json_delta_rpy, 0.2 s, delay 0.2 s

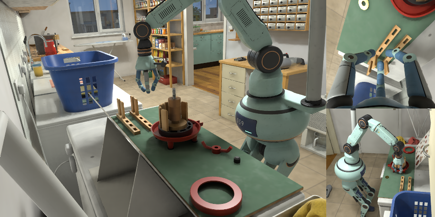R 482 -150 174, -2 1 -100, 99 16 -1, 28, tips 0 -22 147, 19 11 146, -19 11 147. Base. Camera 809 881 473, -33 -88 -34, -93 37 -6

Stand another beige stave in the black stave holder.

{"arm": {"position": {"x": 12.8, "y": -29.7, "z": -13.0}, "rotation": {"roll": -0.1, "pitch": -0.3, "yaw": -1.0}, "grip": 0.19}}
